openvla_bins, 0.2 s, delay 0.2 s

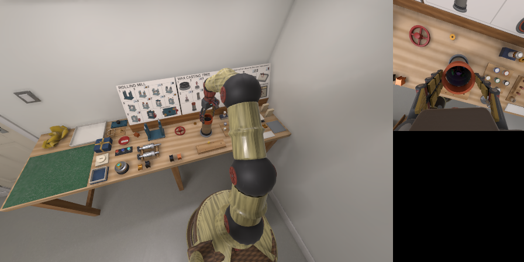R 81 -98 981, 0 62 79, 82 -45 36, 82. Camera 890, 0 -62 -79

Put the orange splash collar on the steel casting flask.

129 131 131 128 128 128 140
